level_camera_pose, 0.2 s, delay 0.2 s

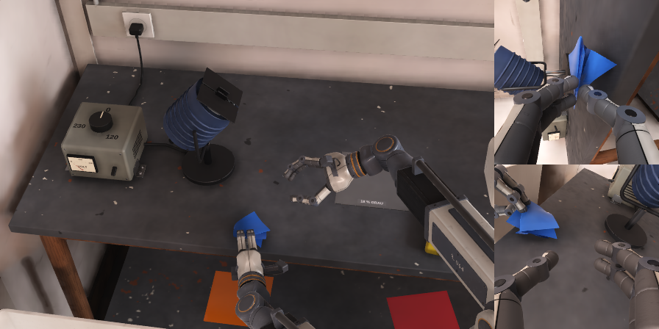R 33 1366 1214, -90 43 2, -14 -34 93, 40, tips 0 -29 145, 12 28 146, -12 28 146. L -83 1410 1094, -10 24 97, 2 97 -23, 0, tips 0 11 148, 12 -6 148, -12 -7 147. Camera 1453, -4 73 69, 100 6 0
R508842553410543502486466593040t500500500i500500500m500500500 L479852524490524597502597477000t500500500i500500500m500500500

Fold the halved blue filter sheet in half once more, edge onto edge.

R508842553410543502486466593041 L479853522490524597502597476000t500490496i500507497m500506498
